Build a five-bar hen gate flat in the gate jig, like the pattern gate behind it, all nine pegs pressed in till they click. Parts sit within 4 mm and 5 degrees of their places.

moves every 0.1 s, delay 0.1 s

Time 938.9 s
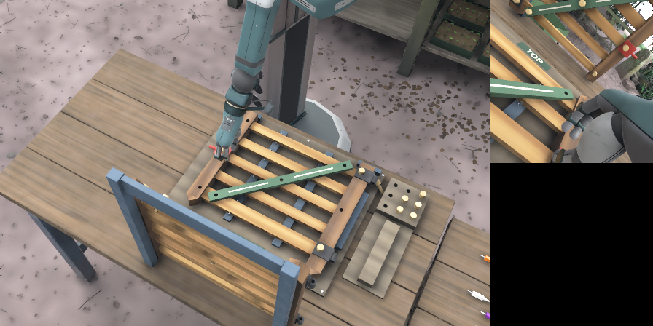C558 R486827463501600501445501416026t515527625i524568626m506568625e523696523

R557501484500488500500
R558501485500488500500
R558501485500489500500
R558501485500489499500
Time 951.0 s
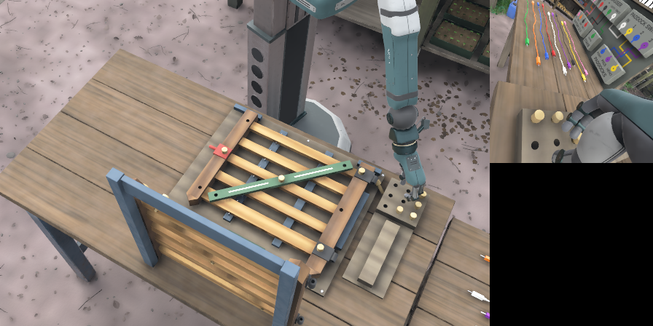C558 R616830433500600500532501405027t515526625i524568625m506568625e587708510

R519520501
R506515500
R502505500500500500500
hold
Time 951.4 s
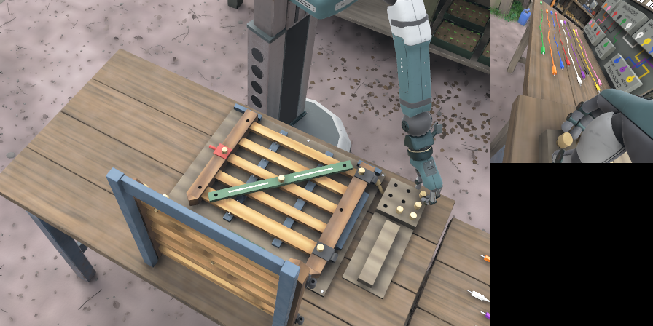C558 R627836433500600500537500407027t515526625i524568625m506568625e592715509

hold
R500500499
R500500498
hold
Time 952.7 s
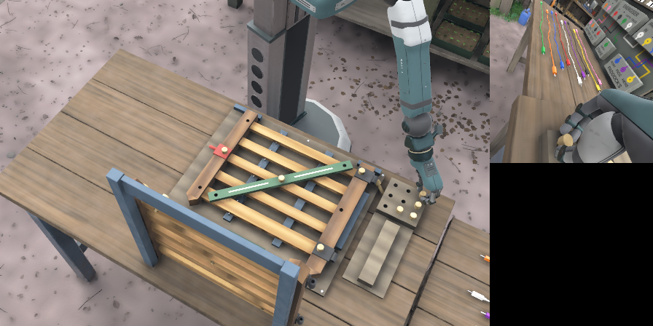C558 R627836432500600500537500407015t515532624i524562625m506563625e592715509

Rt501508498i499496499m500497499
Rt501512496i499495498m500496498
Rm500495498
Ri499494498m500494498
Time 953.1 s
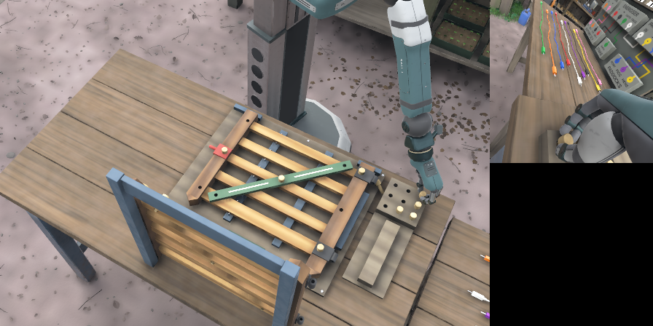C558 R627836432500600500537500407010t516535623i524560625m506561625e592715509

hold
hold
R498489500
R494477502500501500500
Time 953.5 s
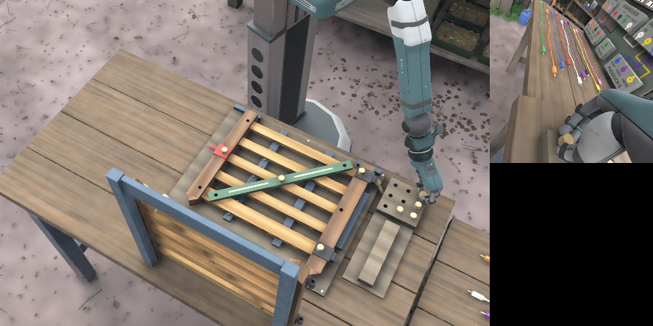C558 R627836432500600500537500407010t516536623i524560625m506561625e592715509

R481472506500503500500
R467473511500505500500
R457477515500506500500
R453482518501507500500
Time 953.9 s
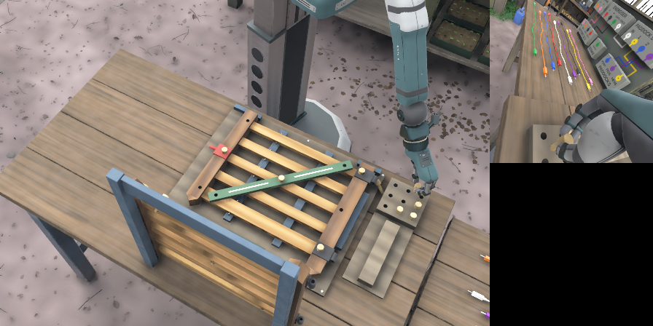C558 R619826435500600499533499406010t516536623i524560625m506561625e588704512

R451486519501507500500
R451489520500508501500
R450494522500508500500
R450498523501509500500
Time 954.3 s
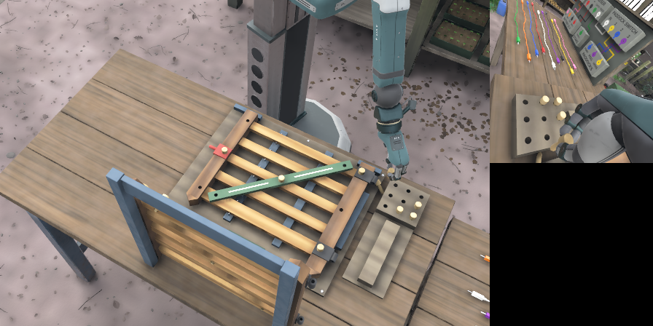C558 R602820442500600499524499403010t516536623i524560625m506561625e578692516

R453503523501508501500
R456506522501508501500
R465507518500507500500
R475506513500505500500
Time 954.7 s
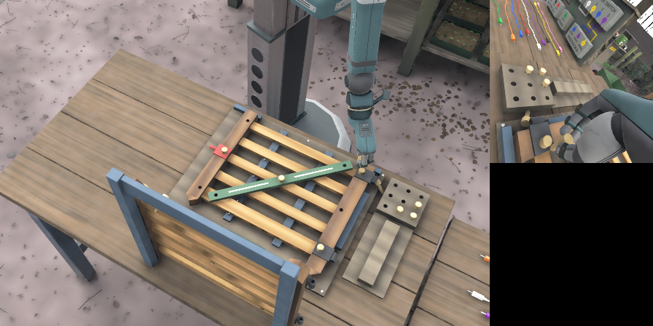C558 R579820453500600500510500401010t516536623i524560625m506561625e569687518

R486503507
R495501502
hold
hold
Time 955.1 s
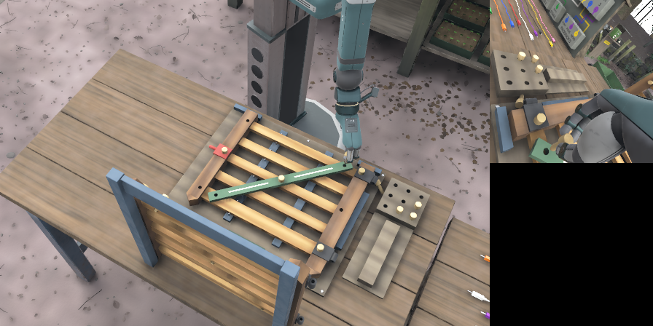C558 R573821457500600500506500400010t516536623i524560625m506561625e566687518

hold
hold
R500507500
R500513499500499501500
R500512499
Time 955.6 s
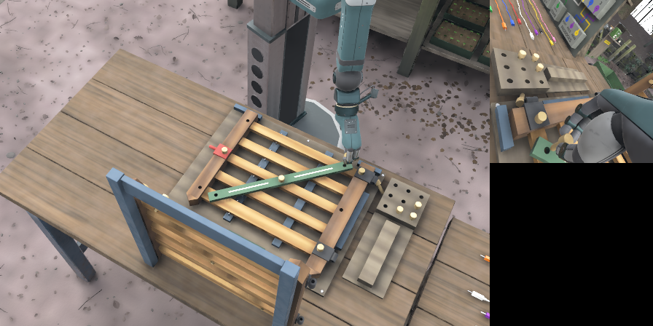C558 R573822457500600500506500400010t516536623i524560625m506561625e566688517

R500507499499500500500
R500505501
R500505501
R500507500
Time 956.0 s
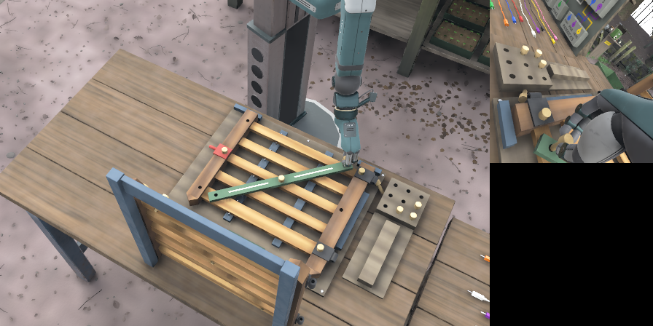C558 R573827457499600499506499400010t516536623i524560625m506561625e566691515

R500508499
R500506500
hold
hold
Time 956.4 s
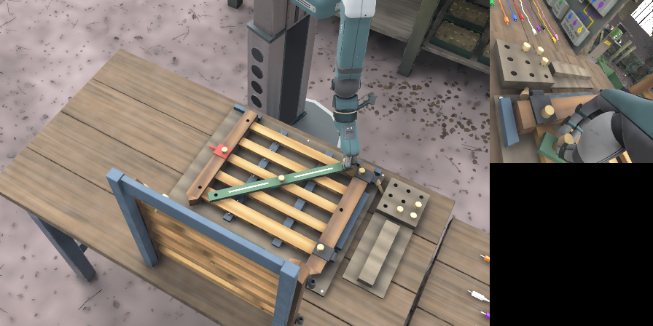C558 R573829457499600499506499400009t516536623i524560625m506561625e566693513

Rt500505499i500498500m500497499
Rt500501500i500499500m500499500
Rt500498500i500502500m500502500
Rt500496500i500504500m500504500
Rt500494500i500507500m500506500
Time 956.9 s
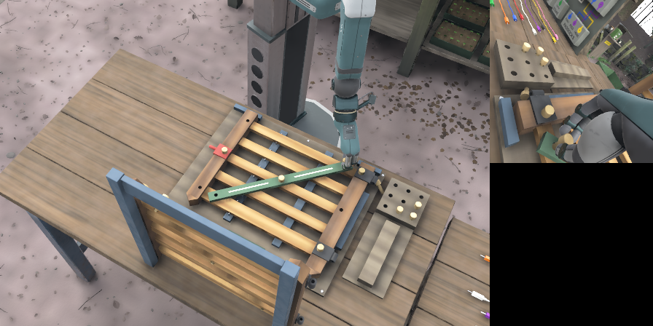C558 R573829457499600499506499400012t516534624i524560625m506561625e566693513

Rt500493500i500506500m500506500
Rm500503500
hold
R500495500
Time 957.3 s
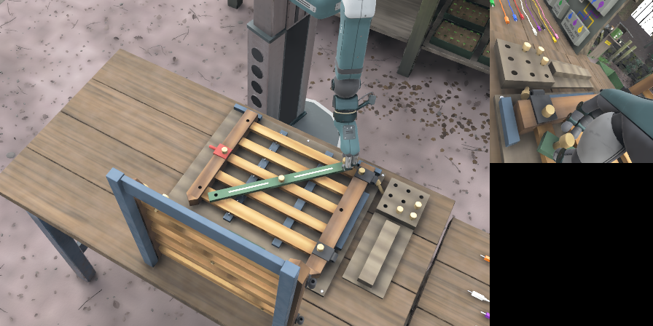C558 R573829457499600499506499400025t515527624i524567625m506568625e566693513

R500485500t500499501
R500483494
R500491482501501500500
R500500480
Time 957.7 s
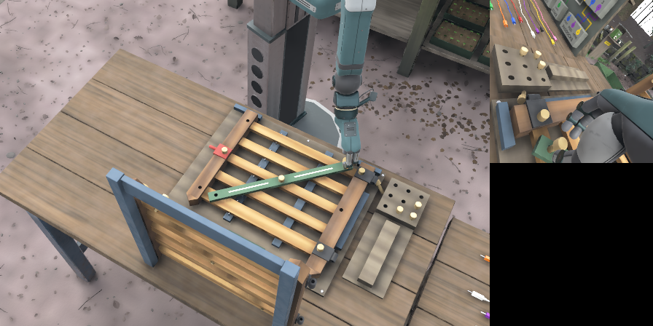C558 R573825456499600499506499400027t515526624i524568625m506568625e566690516

R500507489
R500510498
R500514502
R501514501
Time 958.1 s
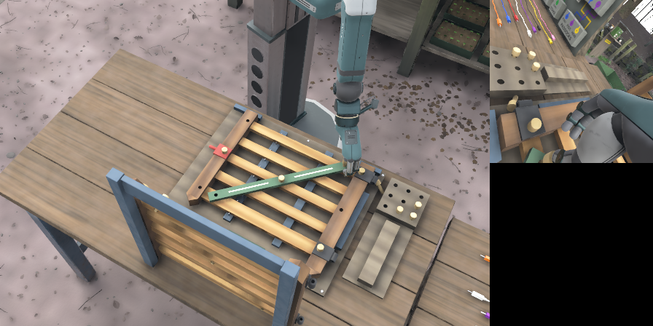C558 R573826451500600500506500400026t515526624i524568625m506568625e566692514

R501509500500500500500t499499500
hold
R499508501
hold
R499510501
R499515501t498499500
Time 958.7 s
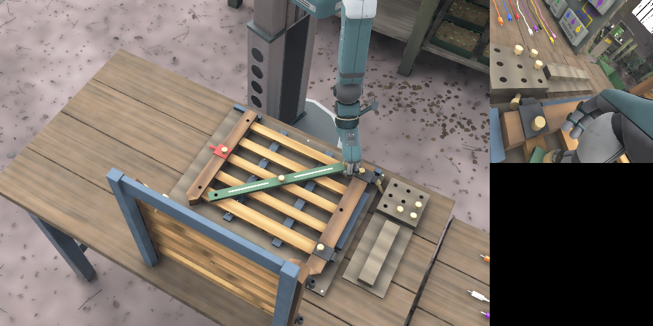C558 R573828451500600501506501400027t516526624i524568625m506568625e566694513

R499519502t498499501
R499519500
R499516501
hold
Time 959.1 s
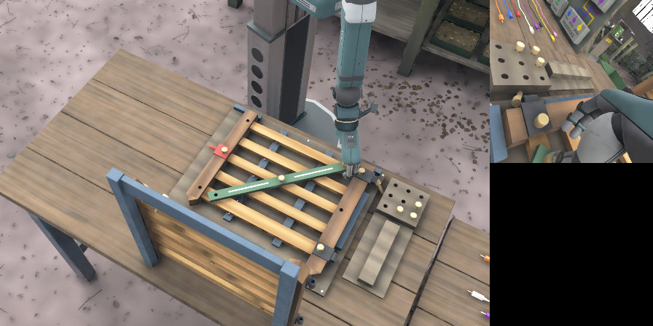C558 R573830451500600501506501400028t515525624i524568625m506568625e566696511

R499516501t499500501
hold
Rt499501501
R499510501
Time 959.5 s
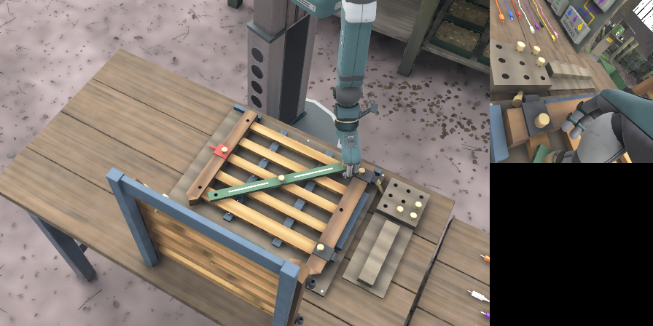C558 R573831451500600501506501400027t515525624i524568625m506568625e566696511

R500498501
R508488492498498500500
R521480478498496500500
R533481467499494500500t501500499
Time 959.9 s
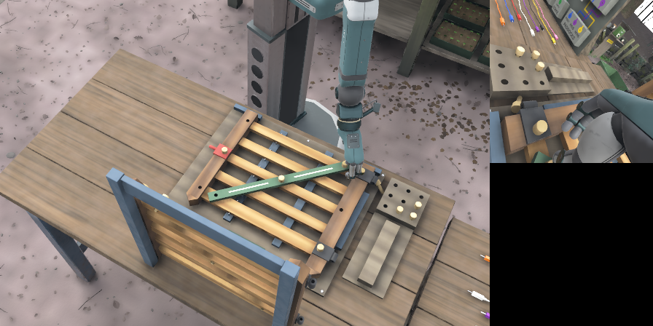C558 R575828449500600501507501400027t514526625i524568625m506568625e567695513

R540489462499493500500
R543498461499493500500
R544506463500493500500
R543514467500494500500
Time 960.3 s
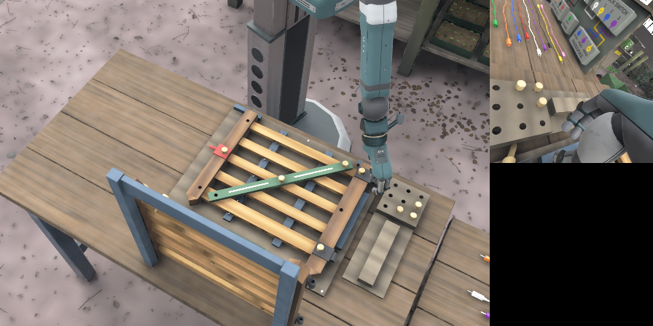C558 R590823434500600500516500401026t515526624i524568625m506568625e574698511

R541520470499495500500
R532524478499496499500
R517526489499498500500
R506521497499499500500
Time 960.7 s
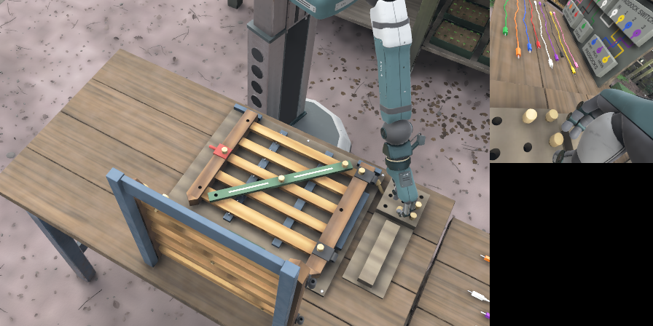C558 R608833421500600501525501403027t515526624i524568625m506568625e582714506

hold
R501502500
hold
hold
